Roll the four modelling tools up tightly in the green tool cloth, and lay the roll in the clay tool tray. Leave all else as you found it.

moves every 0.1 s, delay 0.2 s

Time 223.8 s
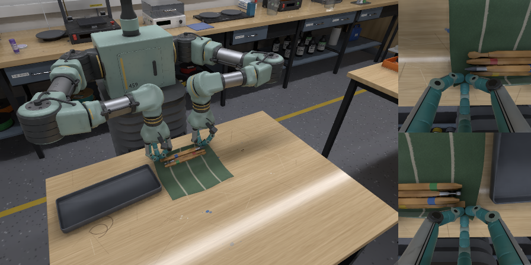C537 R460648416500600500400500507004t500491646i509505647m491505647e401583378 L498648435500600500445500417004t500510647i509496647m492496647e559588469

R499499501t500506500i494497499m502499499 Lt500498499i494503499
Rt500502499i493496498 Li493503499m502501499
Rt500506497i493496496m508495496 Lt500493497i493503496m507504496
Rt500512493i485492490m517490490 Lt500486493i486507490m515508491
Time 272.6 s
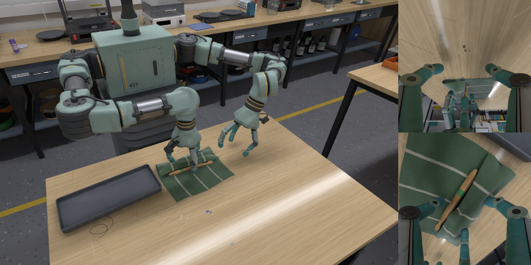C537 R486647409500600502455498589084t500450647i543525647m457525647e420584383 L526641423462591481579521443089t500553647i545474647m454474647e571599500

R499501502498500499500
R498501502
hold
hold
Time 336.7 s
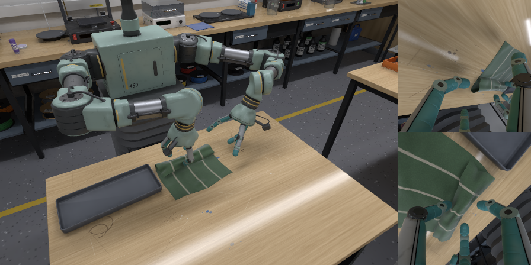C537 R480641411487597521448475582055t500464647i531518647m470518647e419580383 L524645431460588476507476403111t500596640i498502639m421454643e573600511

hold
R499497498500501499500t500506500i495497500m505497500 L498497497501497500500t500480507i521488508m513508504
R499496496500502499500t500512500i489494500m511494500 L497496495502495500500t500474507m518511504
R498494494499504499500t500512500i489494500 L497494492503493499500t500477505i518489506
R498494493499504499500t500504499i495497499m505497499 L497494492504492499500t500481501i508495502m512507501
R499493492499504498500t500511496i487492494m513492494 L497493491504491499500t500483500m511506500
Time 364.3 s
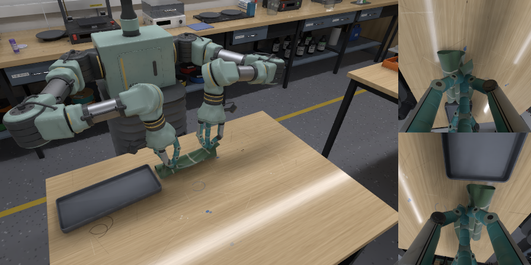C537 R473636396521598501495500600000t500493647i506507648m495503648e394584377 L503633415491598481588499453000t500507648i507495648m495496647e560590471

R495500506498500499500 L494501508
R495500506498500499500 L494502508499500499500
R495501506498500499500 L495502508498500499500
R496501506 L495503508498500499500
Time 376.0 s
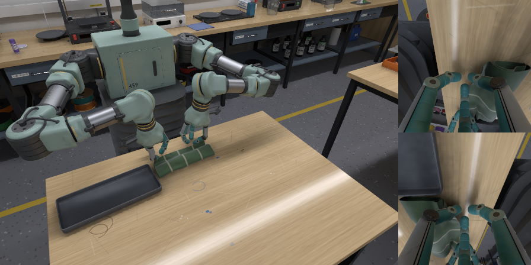C537 R458647418508597521496479598016t500484646i514508646m486508647e390595377 L489646437478598502587520455016t500516647i514492646m486492646e559605472

R499498501
R499496501 L499496502
R499492502 L499493502
R499490502 L499489502
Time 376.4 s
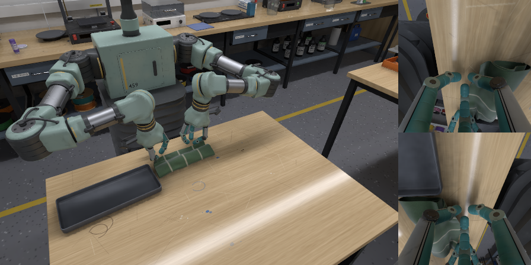C537 R458646418508597521496479598016t500484646i514508646m486508647e390595377 L489646437478598502587520455016t500516647i514492646m486492646e559605472

R500489502 L499489502
R500492501 L499492502
hold
hold
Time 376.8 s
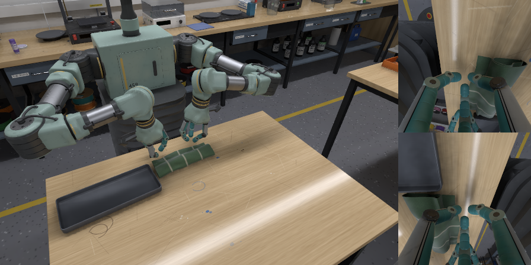C537 R458643419508597521496479598016t500484646i514508646m486508647e390593377 L489643437478598502587520455016t500516647i514492646m486492646e559603471

R499499501
hold
R499498501t500495500i504502500m496502500 L500498501t500504500i503498500m497498500
R499494501499499500500t500487500i511506500m489507500 L502495502t500513500i511494500m489494500
R500490502498497500500t500479500i518510500m482510500 L506492503499500501500t500520500i518490500m483490500
R503487502498495500500t500478500i520512500m480512500 L510491504498500502500t500525499i522487500m478487500
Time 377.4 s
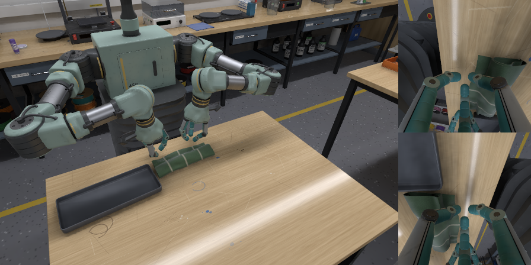C537 R458643419507597521496479598025t500479646i517510646m483510647e390593377 L489643437478598502587520455024t500520647i517490646m483490646e559602472

R507487501497493500500 L513493505497500502500t500525499i523486500m477486500
R511490499497492500500i508505500 L514495505496500502500
R513492498496492500500 L515496504496500502500t500509500
R514494497496492500500 L516496503495499502500i504498500
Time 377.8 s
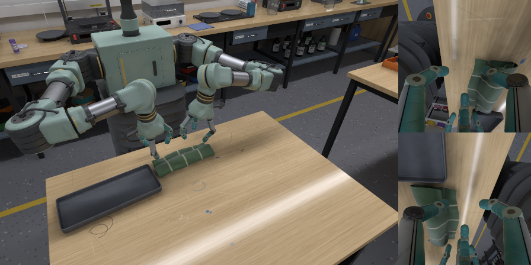C537 R460638419506598518488483598068t500458646i536521646m464521647e394588377 L493640439476597499586521454082t500550646i542476647m458476647e563601478

R515495496496491500500 L516496504496499502500
R515496496496491500500 L516496504496500503500
R515495496496491500500 L516496503496500503500
R515496497496491500500 L516498502495500502500
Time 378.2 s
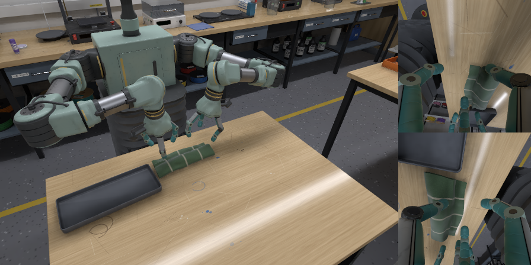C537 R466637417504599514477487596070t500457646i537522646m463522647e401584378 L499639440473596493586521454089t500553646i546474647m455474646e567601487

R514496496496491500500 L516499501495499502500
R514497496496491500500 L516501501496500502500
R513498495496491500500 L516501500496500503500
R513500495496491500500 L515501499496500502500
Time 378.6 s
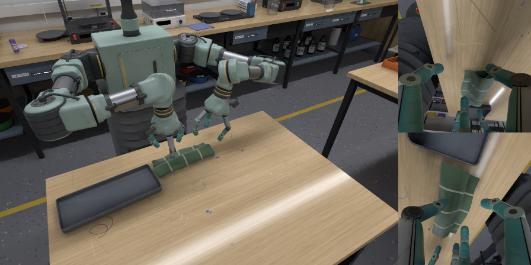C537 R472636415502600509466492594070t500457646i537522646m463522647e407580380 L506639440470594487586521453089t500553646i546474647m455474646e570602496

R512500494496492500500 L515502498496499502500
R511501495496493500500 L513502498496499502500
R510501495497493500500 L512502498496500502500
R510501496497493500500 L511501498497500501500
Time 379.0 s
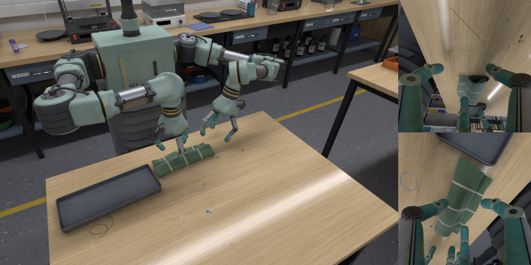C537 R477636413501600505456496590070t500457646i537522646m463522647e412577381 L512640439467593482585521452089t500553646i546474647m455474646e571603504

R508501496497494500500 L510501498497500501500
R507501496497495500500 L509501499497500501500
R506500497498495500500 L507500500497500501500
L504499500
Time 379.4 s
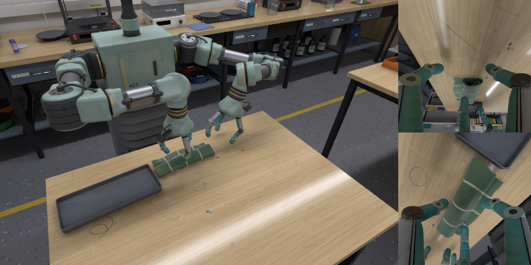C537 R481637411500600501449499586070t500457646i537522646m463522647e416576383 L516641438465591479585521451089t500553646i546474647m455474646e572604509

R501499500
hold
hold
hold
hold
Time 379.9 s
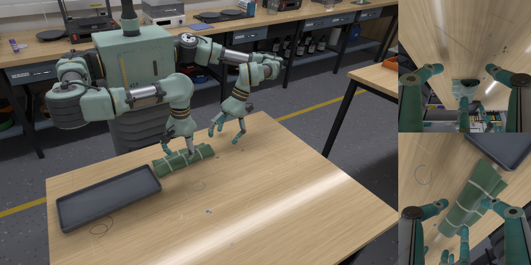C537 R482637410500600500446500584070t500457646i537522646m463522647e417575383 L518641438465591477585521451089t500553646i546474647m455474646e572604511

hold
R498501502t500491500i508504500m493504500
R497502503t500489500i510505500m491505500
R496504504
R496505505
R496506506m498501500
R496507506501500500500
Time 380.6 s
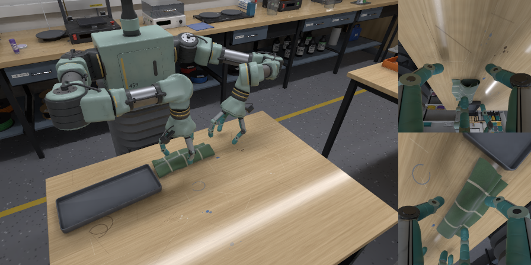C537 R482639411500600500446500584089t500447646i546526647m455526647e417577383 L518641438465591477585521451089t500553646i546474647m455474646e572604511

R496508505
R497509503
R498509502
R498509502
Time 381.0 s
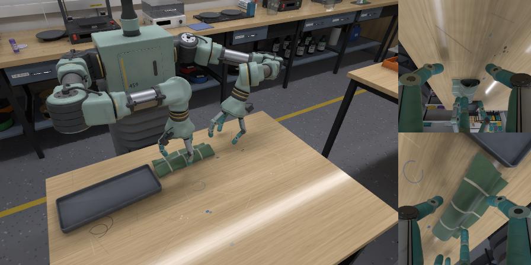C537 R481642413500600501446499584091t500446646i547526646m454527647e417579382 L518641438465591477585521451089t500553646i546474647m455474646e572604511

R499509501501500501500
R499508501
R499507500
R499506500
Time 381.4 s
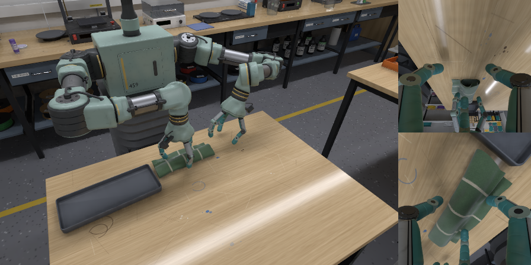C537 R480646414499600502446498584091t500446646i547526646m454527647e418582382 L517641438465591477585521451089t500553646i546474647m455474646e572604511

hold
hold
hold
hold
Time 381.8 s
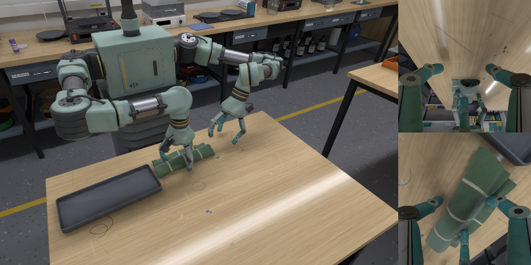C537 R480648414499600502446497584091t500446646i547526646m454527647e418583382 L517641438465591477585521451089t500553646i546474647m455474646e572604511

hold
hold
R498499500
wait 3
Rt500505500i496498500m503498500
R499498500t500512500i489494500m510494500
R499498499t500512500m510494500
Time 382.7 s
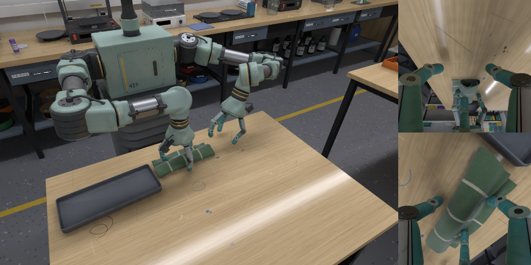C537 R480648413499600502446498584090t500447646i546526646m454527647e418583382 L517641438465591477585521451089t500553646i546474647m455474646e572604511

Rt500512500i489494500m510494500
Rt500512500i490494500m511494500
Rt500502500i497498500m503498500
Rt500505499i493496498m507496498
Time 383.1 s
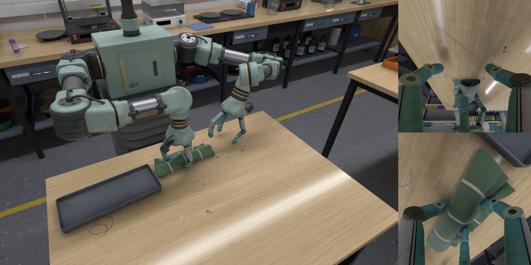C537 R480648413499600502446497584061t500463647i534519647m466520647e417583382 L517641438465591477585521451089t500553646i546474647m455474646e572604511

Rt500505499i493496498m507496498
hold
Rm504497499
Rt500506499m503497499
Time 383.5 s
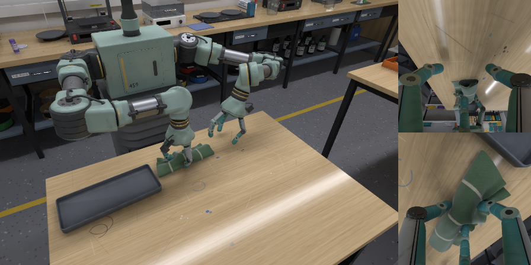C537 R480648413499600502446498584052t500464647i528518645m472518646e417583382 L517641438465591477585521451089t500553646i546474647m455474646e572604511

hold
Ri497497500
Rm503496500
Rt500505499i497496500
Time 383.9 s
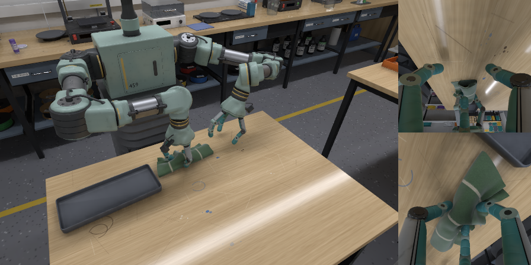C537 R480648413499600502446498584050t500466646i527518645m473517646e417583382 L517641438465591477585521451089t500553646i546474647m455474646e572604511

Rm503496499
Rt500506499i498496499m503497499
hold
Rt500500499i502501500m496501501
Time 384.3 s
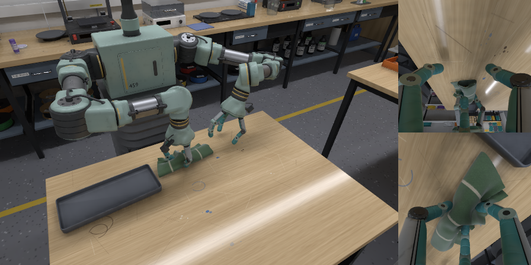C537 R480648413499600502446498584047t500466647i525517646m474516646e417583382 L517641438465591477585521451089t500553646i546474647m455474646e572604511

Rt500499500i503502501
Ri504502501m496501501
Rt500501500i504502501m496501501
Ri504502501m496501501
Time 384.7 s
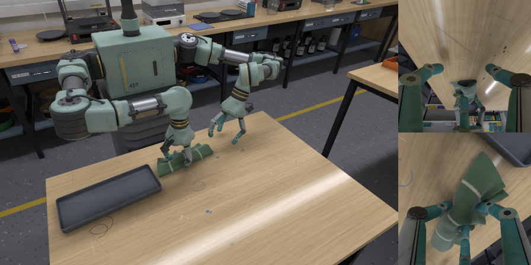C537 R480648413499600502446497584052t500465647i528518646m471518647e417583382 L518641438465591477585521451089t500553646i546474647m455474646e572604511

Ri504502501m496501501
Ri504502501m496502501
Rm496502501
Ri503501500m496502500
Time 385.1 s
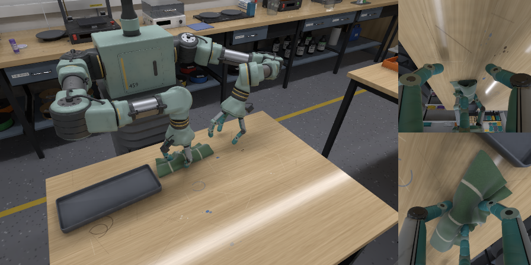C537 R480648413499600502446498584058t500465647i532521647m467519648e417583382 L517641438465591477585521451089t500553646i546474647m455474646e572604511

Ri503501500
Rm497501500
Ri503501500m497502500
Ri503502500m497502500
Rm497502500
Ri502502500m497502500
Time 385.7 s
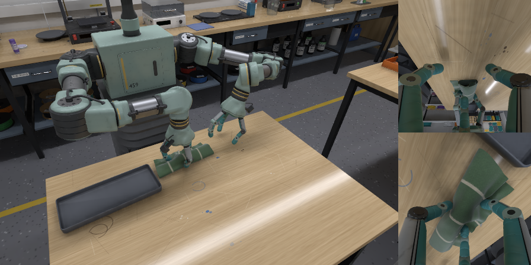C537 R480648413499600502446498584066t500466646i537523647m462522648e417583382 L517641438465591477585521451089t500553646i546474647m455474646e572604511

Ri503501500m497501500
Ri504500500
Ri504500500m498501499
Ri504501500
Rm498501500
Ri503501500m497502500
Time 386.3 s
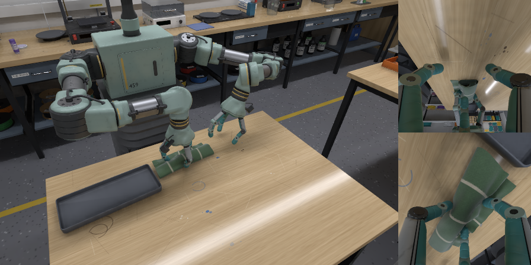C537 R480648413499600502446498584071t500466646i541524647m458524647e417583382 L518641438465591477585521451089t500553646i546474647m455474646e572604511

Ri502501500
Ri502501499
Ri502501499m498501499
hold
Ri503502500m498501500
Ri502501500m498501500
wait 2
Rt500502501
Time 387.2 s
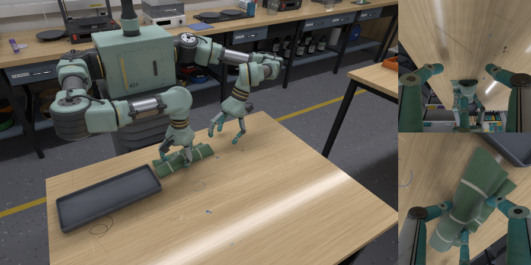C537 R480648413499600502446498584079t500466646i547527647m453527647e417583382 L517641438465591477585521451089t500553646i546474647m455474646e572604511

hold
hold
Rt500502501
hold
Rt500503500
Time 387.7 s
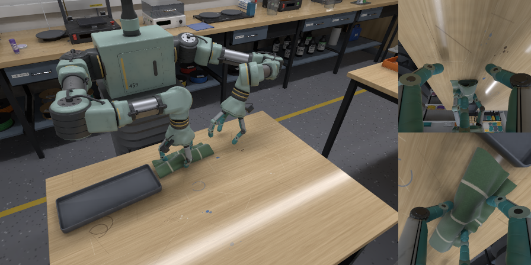C537 R480648413499600502446498584078t500467647i547527647m453527647e417583382 L517641438465591477585521451089t500553646i546474647m455474646e572604511

Rt500504500
hold
Rt500504500
Rt500505499
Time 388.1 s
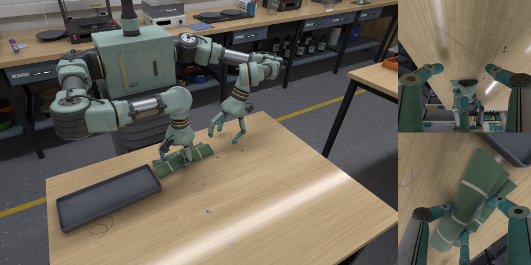C537 R480648413499600502446498584076t500470648i547527647m453527647e417583382 L517641438465591477585521451089t500553646i546474647m455474646e572604511

Rt500506499
Rt500505498
Rt500505499
Rt500502500
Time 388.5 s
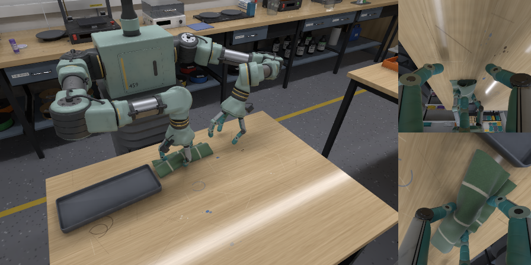C537 R480648413499600502446498584074t500474648i547528647m453528647e417583382 L518641438465591477585521451089t500553646i546474647m455474646e572604511

Rt500502500
hold
hold
hold
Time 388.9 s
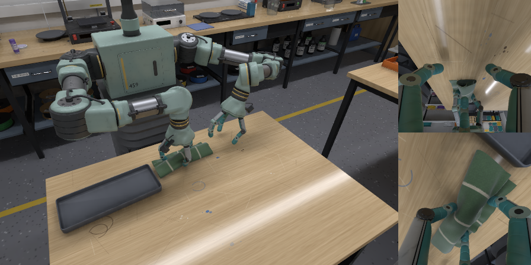C537 R480648413499600502446498584074t500475648i547528647m453528647e417583382 L517641438465591477585521451089t500553646i546474647m455474646e572604511

hold
hold
hold
Rt500503500
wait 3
R499499501
R499497500
R499496500
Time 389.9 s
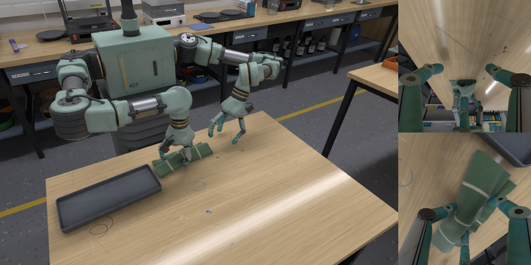C537 R480648413499600502446498584074t500475648i547528647m453528647e417583382 L517641438465591477585521451089t500553646i546474647m455474646e572604511

R499494500
R499493500
R498491501
R498491501
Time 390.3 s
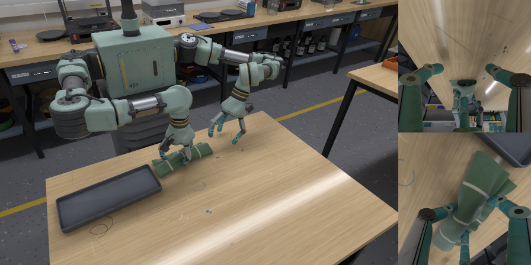C537 R481646413499600502446498584073t500476648i547528647m453528647e417582382 L518641438465591477585521451089t500553646i546474647m455474646e572604511

R498491501
hold
hold
R499498500
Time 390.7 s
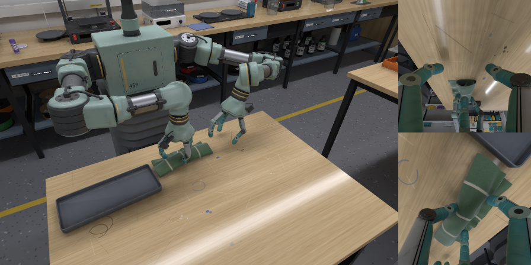C537 R480644413499600502446498584072t500477648i547527647m453527647e417580382 L517641438465591477585521451089t500553646i546474647m455474646e572604511

hold
hold
hold
R499498503t500481499i489494500m511494500
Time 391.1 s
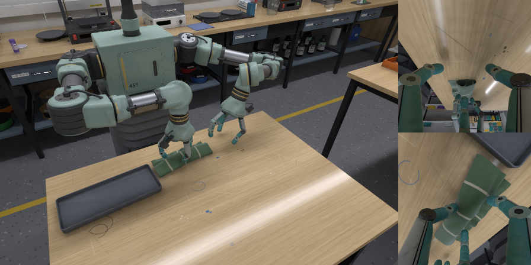C537 R480643413499600502446497584072t500477648i547527647m453527647e417580382 L518641438465591477585521451089t500553646i546474647m455474646e572604511

R499497505
R499496507
R499496507
R499497506
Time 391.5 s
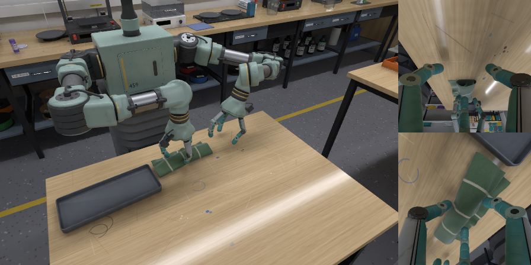C537 R481643414499600502446498584069t500460647i538522647m462522647e418579383 L517641438465591477585521451089t500553646i546474647m455474646e572604511

R499498505
R499499504
R499500503
R499502502
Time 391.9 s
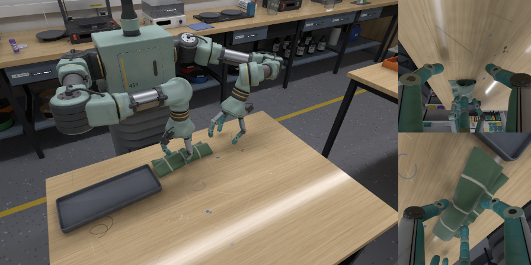C537 R481642416499600502446498584068t500458647i537521647m463521647e419579383 L518641438465591477585521451089t500553646i546474647m455474646e572604511

R498504501
R498505500
R499506500
R499506500
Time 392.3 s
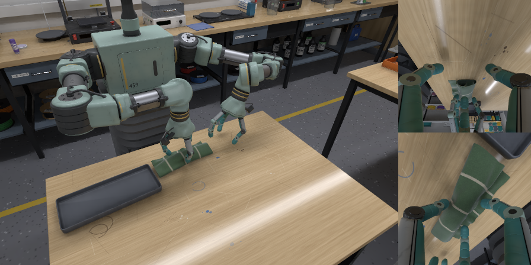C537 R481644416499600502446498584068t500458647i537521647m463521647e419580383 L518641438465591477585521451089t500553646i546474647m455474646e572604511

R499507501
R498506501
R499504501
R499502501
